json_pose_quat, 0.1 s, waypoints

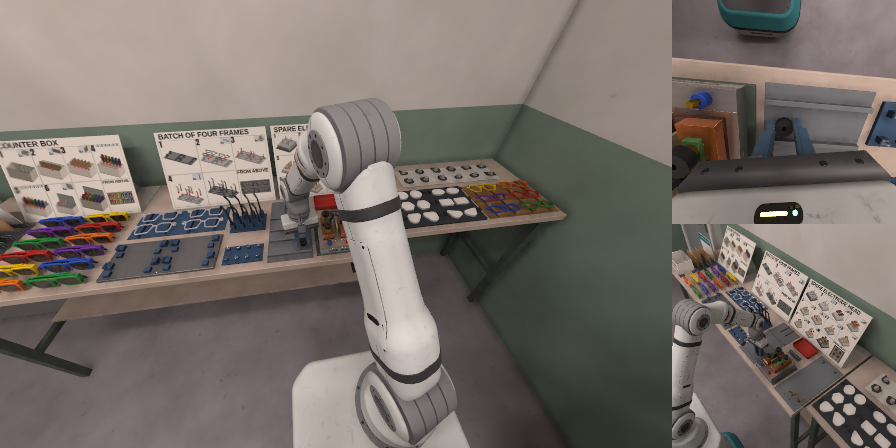R 534 163 22, -1 0 -100, -16 99 0, 25. Base. Camera 4 136 616, 70 -12 -70, -17 -99 0
{"arm": {"position": [0.534, 0.163, 0.022], "rotation": [0.003, 0.080, -0.997, -0.001], "gripper": 0.025}, "base": [0.000, 0.000, 0.000]}

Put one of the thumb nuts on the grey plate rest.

{"arm": {"position": [0.534, 0.163, 0.023], "rotation": [0.003, 0.081, -0.997, -0.001], "gripper": 0.039}}
